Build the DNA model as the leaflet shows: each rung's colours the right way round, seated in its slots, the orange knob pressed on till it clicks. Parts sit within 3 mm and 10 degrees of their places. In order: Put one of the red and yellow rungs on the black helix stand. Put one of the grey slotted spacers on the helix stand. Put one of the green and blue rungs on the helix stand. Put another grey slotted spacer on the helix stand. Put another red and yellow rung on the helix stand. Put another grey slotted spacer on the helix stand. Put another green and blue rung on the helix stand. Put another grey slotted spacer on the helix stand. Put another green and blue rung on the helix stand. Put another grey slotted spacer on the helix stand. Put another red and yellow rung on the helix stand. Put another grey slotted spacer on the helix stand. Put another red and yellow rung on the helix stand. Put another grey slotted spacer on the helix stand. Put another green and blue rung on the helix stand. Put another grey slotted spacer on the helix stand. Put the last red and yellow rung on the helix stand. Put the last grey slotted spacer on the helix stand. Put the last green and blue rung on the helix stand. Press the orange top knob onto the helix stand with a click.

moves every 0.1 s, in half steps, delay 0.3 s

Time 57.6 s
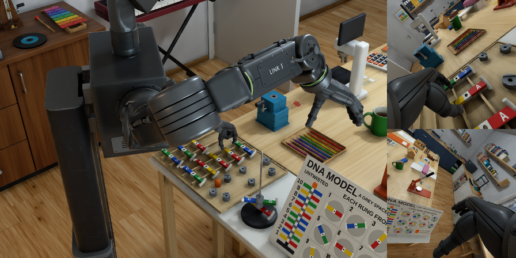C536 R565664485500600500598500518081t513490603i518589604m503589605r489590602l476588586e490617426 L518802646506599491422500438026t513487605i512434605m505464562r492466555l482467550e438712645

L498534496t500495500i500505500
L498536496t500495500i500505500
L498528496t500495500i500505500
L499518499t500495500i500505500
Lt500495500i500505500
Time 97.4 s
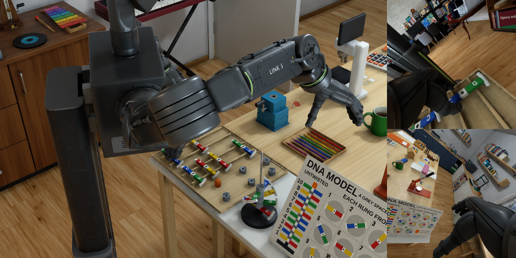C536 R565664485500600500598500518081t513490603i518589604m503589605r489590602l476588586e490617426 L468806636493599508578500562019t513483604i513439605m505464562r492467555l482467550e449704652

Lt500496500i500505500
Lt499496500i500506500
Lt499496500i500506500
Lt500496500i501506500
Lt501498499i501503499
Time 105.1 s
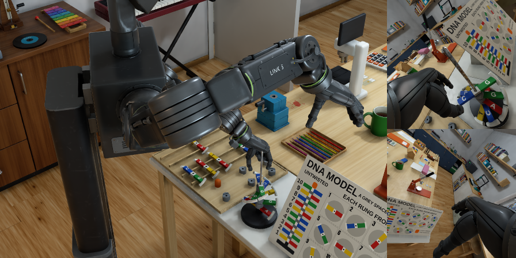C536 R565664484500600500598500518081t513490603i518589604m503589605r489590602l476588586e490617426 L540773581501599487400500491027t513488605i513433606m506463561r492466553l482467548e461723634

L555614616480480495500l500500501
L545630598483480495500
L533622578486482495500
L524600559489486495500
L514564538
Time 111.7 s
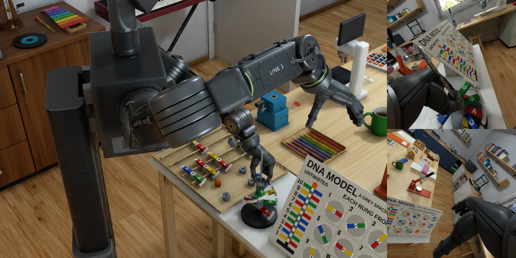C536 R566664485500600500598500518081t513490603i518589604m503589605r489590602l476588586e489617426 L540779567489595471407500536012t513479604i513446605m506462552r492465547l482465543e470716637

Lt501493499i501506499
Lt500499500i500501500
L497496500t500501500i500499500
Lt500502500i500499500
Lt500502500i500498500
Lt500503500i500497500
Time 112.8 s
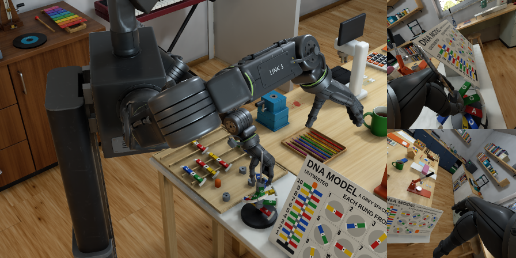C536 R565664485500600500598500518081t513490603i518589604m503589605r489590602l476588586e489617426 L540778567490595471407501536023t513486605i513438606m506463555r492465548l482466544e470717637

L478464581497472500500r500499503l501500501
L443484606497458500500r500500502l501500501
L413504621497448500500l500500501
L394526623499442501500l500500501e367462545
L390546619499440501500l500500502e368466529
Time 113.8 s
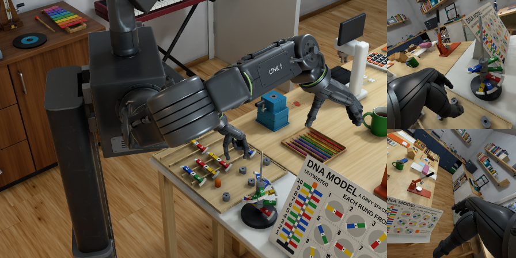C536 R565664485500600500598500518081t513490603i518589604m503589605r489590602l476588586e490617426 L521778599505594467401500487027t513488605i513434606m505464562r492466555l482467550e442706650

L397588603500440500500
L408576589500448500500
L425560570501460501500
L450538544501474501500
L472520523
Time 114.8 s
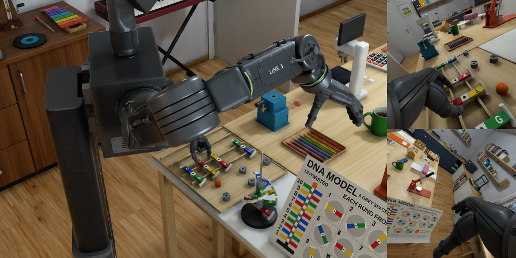C536 R565664485500600500598500518081t513490603i518589604m503589605r489590602l476588586e490617426 L495801627521594473422500437027t513488605i513434606m505464562r492466555l482467550e410712633

L499532499
L500538497t500495500i500506500
L500534497t500496500i500506500
L499524499t500496500i500506500
L500514500t500496500i500506500
L499508501t500495500i500506500
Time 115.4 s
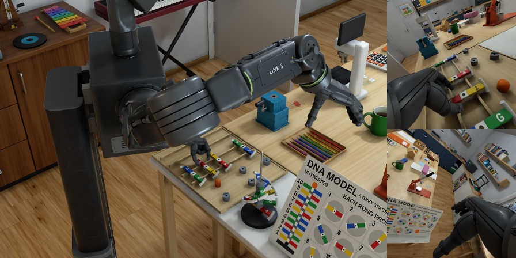C536 R565664485500600500598500518081t513490603i518589604m503589605r489590602l476588586e490617426 L494805627521594473422500437020t513484605i513439606m505464562r492466555l482467550e411715631

Lt500495500i500506500
Lt500495500i500507500
Lt500495500i501507500
Lt500495500i501507500
Lt500497499i501505498
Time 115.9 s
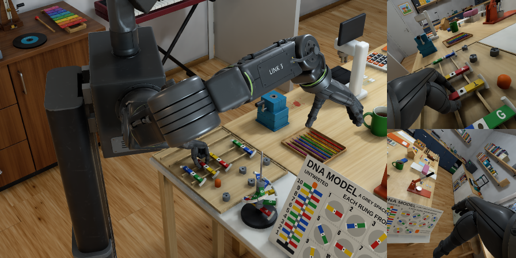C536 R565664485500600500598500518081t513490603i518589604m503589605r489590602l476588586e490617426 L495809627521594473422500437010t513478605i513447606m505464562r492466555l482467550e412718629

Lt500492497i501509496m500500499r500500499l500500499
L499496499t501487495i502512494m501500497r500500497l501500498
L499474499501502499500t502485496
L501448496501504499500t502487496i502511495m500500497l501500498e492462537
L514414480501512499500m500500497r500500498l500500498
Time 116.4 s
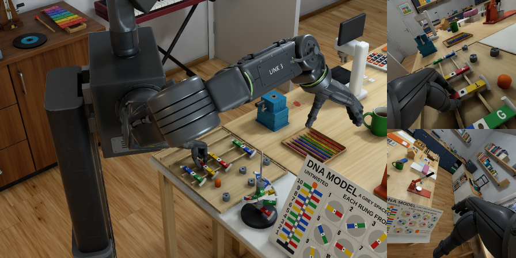C536 R565664485500600500598500518081t513490603i518589604m503589605r489590602l476588586e490617426 L495809627521594473422500437005t513476605i514453606m505464562r492466555l482467550e412718629

L531390458500518500500r500500498l500500498
L549380436499524501500
L560378422499526501500m500500497r500500498l500500498
L568380413497528500500
L570382412497528500500
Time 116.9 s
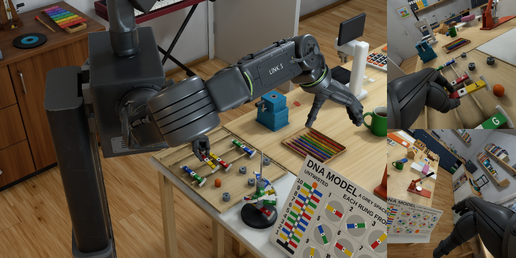C536 R565664485500600500598500518081t513490603i518589604m503589605r489590602l476588586e490617426 L497798625521594474419501441003t513474604i514452605m505464557r492466551l482467546e412710636

L571382410499530499500m500499499r499499498l500499499
L571382410500530500500
L571380410500530500500
L573380409500530500500
L574382407497530500500e598534496
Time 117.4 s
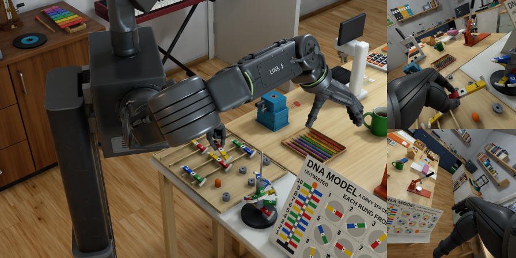C536 R566664485500600500598500518081t513490603i518589604m503589605r489590602l476588586e490617426 L510774608515594470410500456003t513474604i514452605m505463554r492466549l482467544e423703648

L577390405497530500500e611546481
L582412399499528499500t502488497m500499499r500499499l500499499e622562459
L585438393500528500500e630568439
L577468402500522500500e613562433
L560488419500518500500e588544442
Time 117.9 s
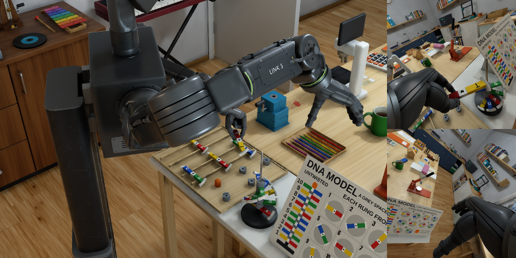C536 R565664485500600500598500518081t513490603i518589604m503589605r489590602l476588586e490617426 L525751590509594467403500474004t513474604i514452605m505463554r491466548l482466544e441708649

L537496450
hold
hold
L499500499
L497500500499500499500
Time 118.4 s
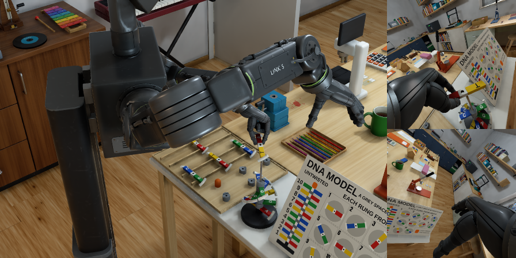C536 R566664485500600500598500518081t513490603i518589604m503589605r489590602l476588586e490617426 L539744573504594467401500488004t513474604i514453605m505462553r491465547l482465543e462719637

Lt503488496r500499500
hold
hold
L497502503503496500500
L496506504506494500500
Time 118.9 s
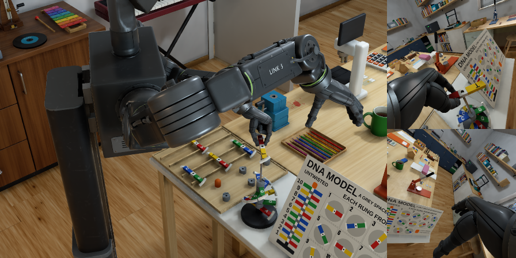C536 R565664485500600500598500518081t513490603i518589604m503589605r489590602l476588586e490617426 L540744571504594466401500489004t513474604i514453605m505462553r491465547l482465543e463720637

L496508504
L496508504
L497508503
L497508503
L497512500
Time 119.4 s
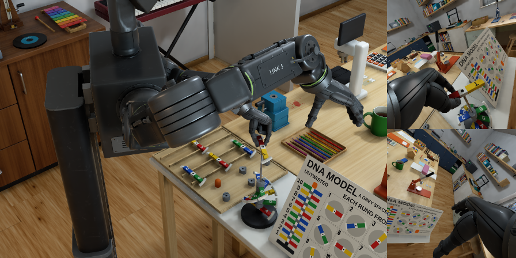C536 R565664485500600500598500518081t513490603i518589604m503589605r489590602l476588586e490617426 L540744572504595468401500488004t514474604i514452605m505462553r492464547l482465543e462720636

L497516500
L497514500
hold
hold
hold
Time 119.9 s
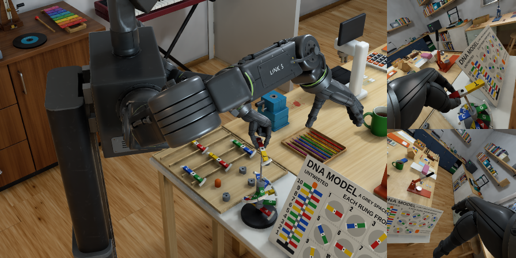C536 R565664485500600500598500518081t513490603i518589604m503589605r489590602l476588586e490617426 L540747572505595469401500487004t514474604i514452605m505462553r492464547l482465543e461721636

hold
hold
hold
hold
hold
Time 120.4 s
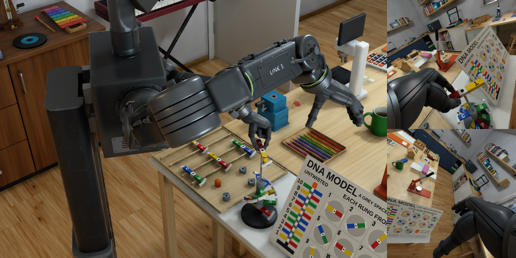C536 R565664485500600500598500518081t513490603i518589604m503589605r489590602l476588586e490617426 L540748572505595469401500487004t515474604i514452605m505462553r492464547l482465543e461721636

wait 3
L496508499500496500500t500488497
L494518500500492500500
L492532500500482500500
L489542500500472500500
L487550499500462500500
L487552499500456500500
L489556497500454500500
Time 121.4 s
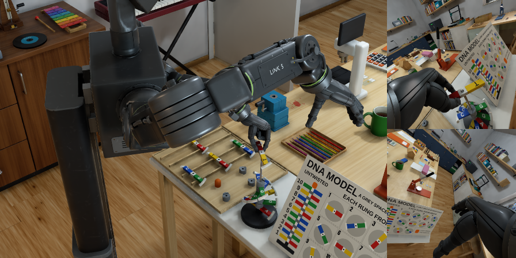C536 R565664485500600500598500518081t513490603i518589604m503589605r489590602l476588586e490617426 L540750572505595469401500484004t514474605i514453605m505462553r492464547l482465543e460722634

L489556497501454499500
L487558496501454499500
L487558496501454499500
L490558496500456500500
L491554495500462500500e473530427
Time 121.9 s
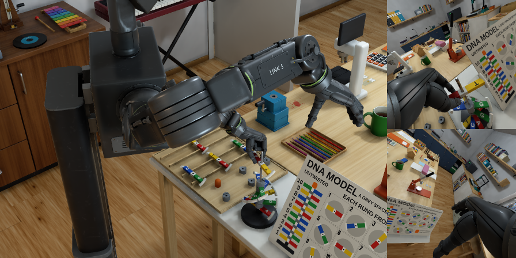C536 R565664485500600500598500518081t513490603i518589604m503589605r489590602l476588586e490617426 L538761572514595471410500456004t514474605i514452605m505462553r492464547l482465543e454730625

L494550497500474500500e471524437
L493542499e475518451
L496528502
L496514502
hold
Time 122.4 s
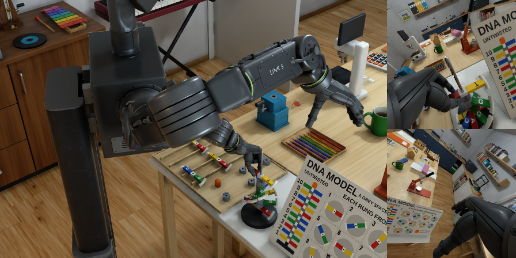C536 R565664485500600500598500518081t513490603i518589604m503589605r489590602l476588586e490617426 L537773571521595476426500433004t514474605i514452605m505462553r492464547l482465543e448737611

hold
hold
L499498501t501491497i501509497
L499496501t500497499i500503499e494504486
Lt500501500i500499500e490504479
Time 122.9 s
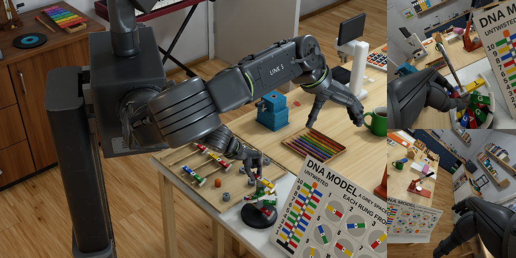C536 R566664485500600500598500518081t513490603i518589604m503589605r489590602l476588586e490617426 L536776571522595477428500431004t514474605i514452605m505462553r492464547l482465543e446738608

Lt500501500i500499500
Lt500502500i500498500
Lt500502500i500498500e494502489
L497496500t500505500i500493500m500500501r500501501l500500501
L497488500t499509500i499488500m500499503r500501504l501502502e490504482
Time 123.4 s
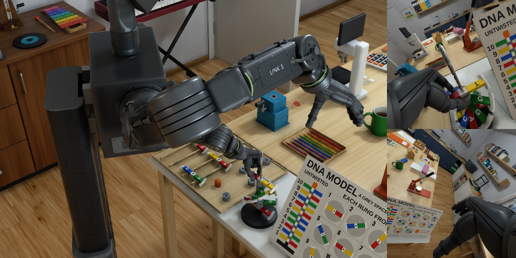C536 R565664485500600500598500518081t513490603i518589604m503589605r489590602l476588586e490617426 L537776571522595477428500431007t514476605i514451606m505462553r492464547l482465543e445738606

L496470504t499512500i499485500m500502506r500501503l500502504e485506475
L495452511t499508500m500502506r500501505l500501503e479506469
L491448541500502500500m500501506r500501504e468504475
L489458578500506500500r500501504l500500501e462496505
L485484612500514500500r500500502l500500501
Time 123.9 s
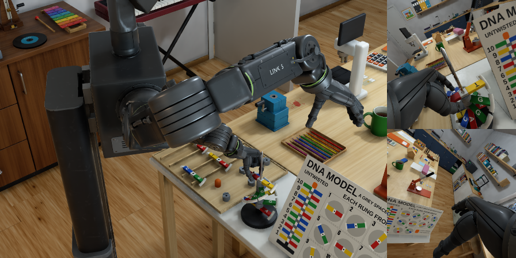C536 R566664485500600500598500518081t513490603i518589604m503589605r489590602l476588586e490617426 L536775571522595477428500431019t513483605i514441606m506461555r492465550l482466544e443739603

L482510632501522499500l500500501
L482546635501526499500r500500501l501500501
L484576625500528497500l501500501
L485600612499528499500l500500501
L486614602499528499500l500500502
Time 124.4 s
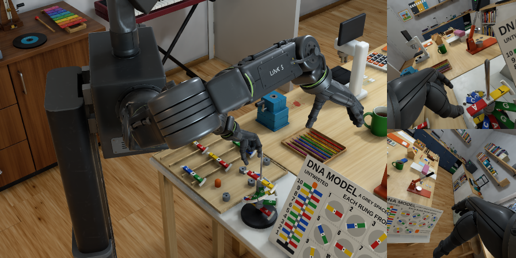C536 R565664484500600500598500518081t513490603i518589604m503589605r489590602l476588586e490617426 L535768583521595476424500435028t513489605i513433606m505463562r492466555l482467547e436737607

L487620598500526500500
L488618594500524500500
L488600582500520500500
L490576565501516499500
L491546541
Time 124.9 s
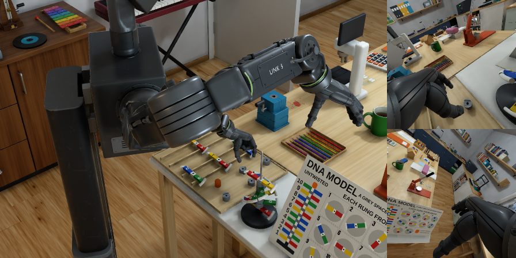C536 R565664485500600500598500518081t513490603i518589604m503589605r489590602l476588586e490617426 L532785606516595472413500451028t513489605i513433606m505463562r492466556l482467549e433728626

hold
hold
L497500500500500500500
hold
hold
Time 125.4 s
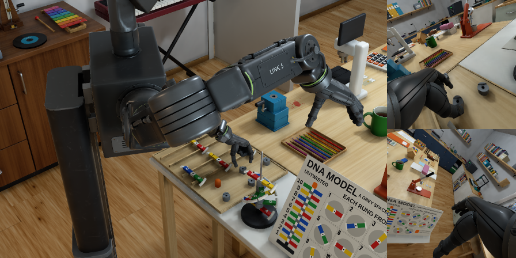C536 R566664485500600500598500518081t513490603i518589604m503589605r489590602l476588586e490617426 L530803620513595470407500462028t513489605i513433606m505463562r492466556l482467550e438724633

hold
L500518500t500495500i499505500
L500534500
L500540500t500495500i500506500
L500534500t500495500i500507500
L499524499t500495500i500507500
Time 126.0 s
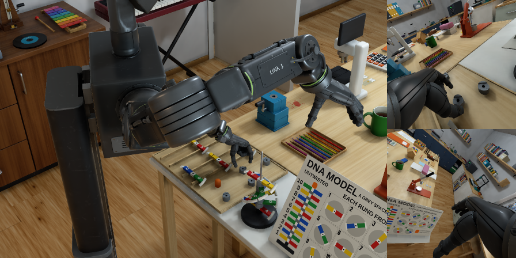C536 R565664485500600500598500518081t513490603i518589604m503589605r489590602l476588586e490617426 L530803620512595470407500462027t513488605i513434606m505463562r492466556l482467550e439724633

Lt500495500i500507500
L497506500t500495500i501507500
Lt500499499i500504499
Lt500495499i501507498r500500499
L499496499t500489497i501510496m500500498r500500498l500500498
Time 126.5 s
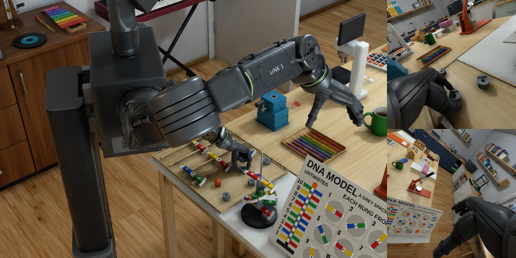C536 R565664485500600500598500518081t513490603i518589604m503589605r489590602l476588586e490617426 L530810620512595470407500462014t513480605i512444606m506463562r492466556l482467550e442727630

L500472500500506500500t501486497i502512496m500500497r500500497l501500498
L501442499500516500500
L503406494500538500500m500500497r500500498l501500498
L505384483499558499500r500500498
L505376463499574501500m500500497r500500498l500500498
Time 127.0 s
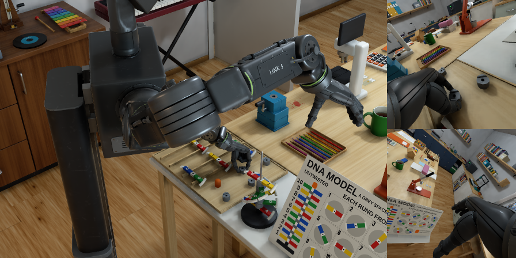C536 R565664485500600500598500518081t513490603i518589604m503589605r489590602l476588586e490617426 L530809620512595470407500463012t512480604i513447605m506463560r492466554l482467549e442726631

L507380443499580501500
L507384429500582503500m500500498r500500498l500500498
L508386419499582501500m500500498r500500498
L510384411499584501500
L513384408496586502500m500500498r500499498l500499498
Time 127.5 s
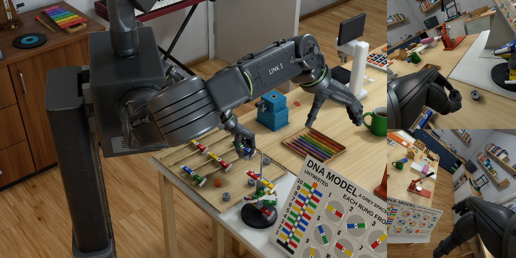C536 R565664485500600500598500518081t513490603i518589604m503589605r489590602l476588586e490617426 L532788615501595468400501500012t513479605i513447605m506463556r492467551l482467546e450707650

L516382405496588502500e572482494
L517384403496588502500
L519382405499588501500
L517386401499586501500m500499499r499499499l500499500
L518398393500586500500
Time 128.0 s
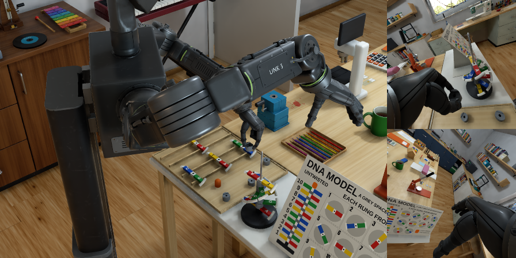C536 R565664485500600500598500518081t513490603i518589604m503589605r489590602l476588586e489617426 L534766598483595473415500553012t513479605i513447605m506463553r492466548l482466543e462696654

L518418385500582500500
L517448392500570500500
L516474408500554500500
L508492439499532501500
hold
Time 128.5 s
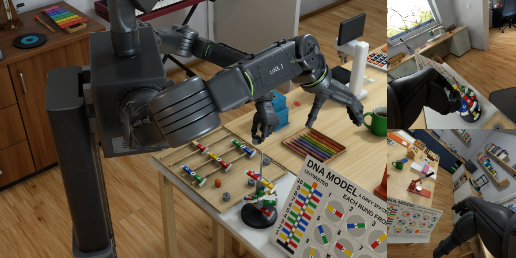C536 R565664485500600500598500518081t513490603i518589604m503589605r489590602l476588586e489617426 L538746579470595487459500591013t513479605i513447605m506462552r491465547l482465543e482696647

L498498490499506499500
hold
L497498500t502487497r500499500
hold
L499502499499492499500
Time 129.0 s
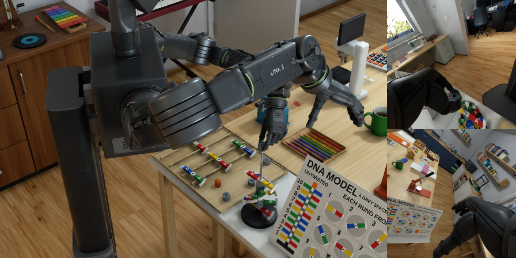C536 R566664485500600500598500518081t513490603i518589604m503589605r489590602l476588586e489617426 L540743567467594494482500598013t513479605i513447605m506462552r491465547l482465543e494698637

L500504500497480500500
L499504501496476499500
L499504501
L499504501499490499500
L499506501e500498500
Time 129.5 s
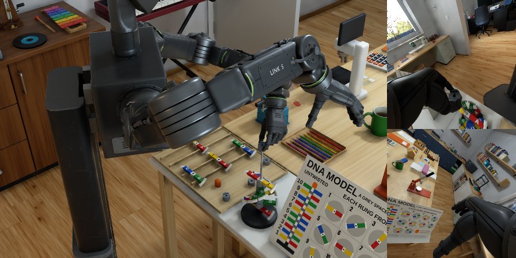C536 R566664485500600500598500518081t513490603i518589604m503589605r489590602l476588586e489617426 L540743566468595493479501598013t513479605i513447605m506462552r491464547l482465543e493698638

L500510500e501498499
L497518500
L497528500
L497536500
L497552500
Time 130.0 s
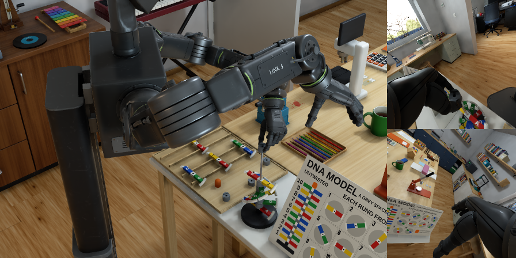C536 R565664485500600500598500518081t513490603i518589604m503589605r489590602l476588586e489617426 L541744567470595489471502596013t513479605i513447605m506462552r491464547l482465543e491699639

L499578499
L497602500
L499612501
L497602500
L497578500
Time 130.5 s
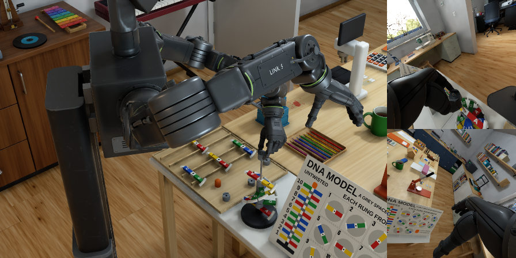C536 R565664485500600500598500518081t513490603i518589604m503589605r489590602l476588586e489617426 L541751566469595489471502596013t513479605i513447605m506462552r491464547l482465543e490702637

L497550500501504499500
L497524500501512499500
L497510500501516499500
hold
hold
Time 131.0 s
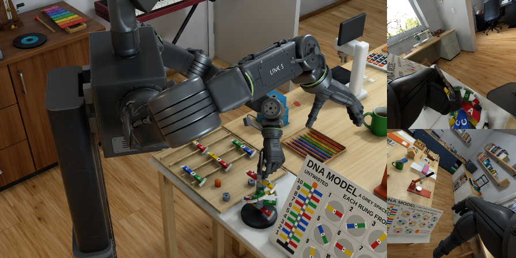C536 R565664485500600500598500518081t513490603i518589604m503589605r489590602l476588586e489617426 L541772566469594489472502596013t514480605i513447605m506462552r491464547l482465543e490710631

hold
hold
L497498500t500490498i501508498
L499496501t500496499i500503499
Lt500501500i500499500
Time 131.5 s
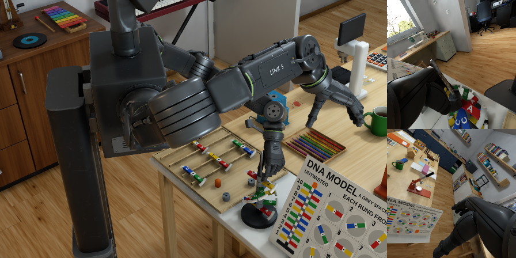C536 R565664485500600500598500518081t513490603i518589604m503589605r489590602l476588586e489617426 L541773566469595492478502598013t514479605i513447605m506462552r491464547l482465543e491710629

L499498501i500499500
Lt500502500i500499500
L497498500t500502500i500498500
L497496500t500505500i500493500m500501502r500501501l500501501e506494503
L499488501t500507500i500490500m500501505r500501504l500500502
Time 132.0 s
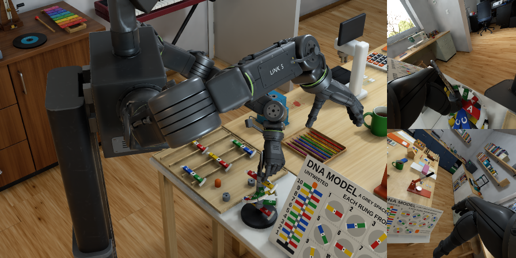C536 R565664485500600500598500518081t513490603i518589604m503589605r489590602l476588586e489617426 L541773566469595492478501598015t514481605i513445605m506462552r491464547l482465543e491710629

L506470508t499505500m500502506r500501503l500501504
L515452519m500501506r500501506l500501502
L537454554499504499500m499500505r500501504l501502503
L552464591500510497500r500500504l501501503
L524480622501524496500r500500502e516454524
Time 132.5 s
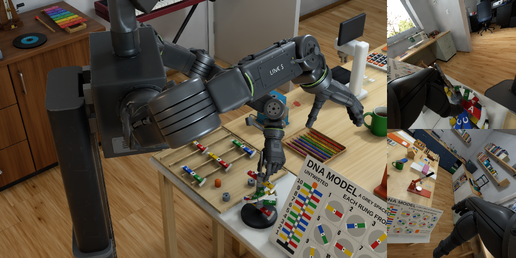C536 R565664485500600500598500518081t513490603i518589604m503589605r489590602l476588586e489617426 L541770567469595492478501598026t513488605i513435605m506464558r491465551l482466546e492709630

L480488638501538493500t500499500m500500501e500436550
L432496642501546490500l500500501e475428573
L402500641501550490500e455432579
L389514637500552492500e448442569
L385528633500552492500e448454558
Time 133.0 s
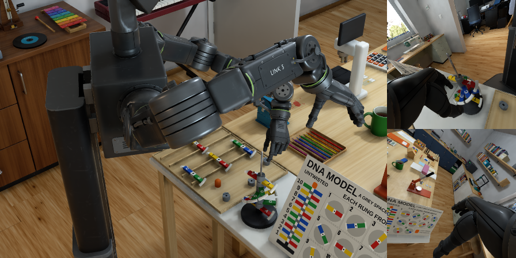C536 R566664485500600500598500518081t513490603i518589604m503589605r489590602l476588586e489617426 L546765584470595495489502599027t513488605i513434605m505463562r492466555l482467549e494701635

L387550628498552493500e452470542
L390570622498552493500e453490530
L393584619497552492500e458508518
L396590616497554492500
L398592616497554492500
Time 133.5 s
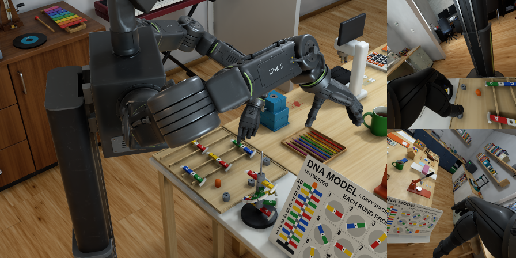C536 R565664485500600500598500518081t513490603i518589604m503589605r489590602l476588586e489617426 L527769612478597504524501597026t513487605i513434605m505464562r492466556l482467550e484690649

L400592614497554492500
L401592616497552492500
L405588611497550492500
L416576594496544493500
L433560574497534494500
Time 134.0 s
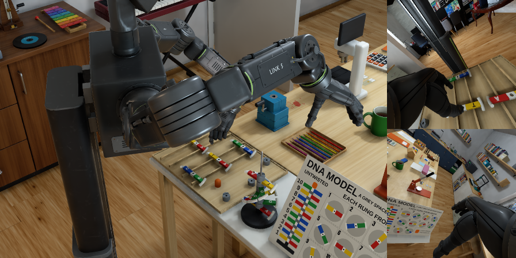C536 R565664485500600500598500518081t513490603i518589604m503589605r489590602l476588586e489617426 L505788638487599508560501580026t513487605i513434605m505464562r492466556l482467550e476693651

L456538544498522496500
L477520522
hold
hold
hold
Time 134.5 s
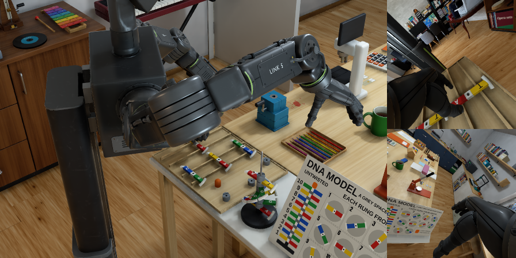C536 R565664485500600500598500518081t513490603i518589604m503589605r489590602l476588586e489617426 L492801654493600507577501563026t513487605i513434605m505464562r492466556l482467550e472700649

hold
L499514499t500495500i500505500
L497528500501502501500
L497536497t500495500i500505500
L497534497t500495500i500505500
L499524499t500495500i500505500
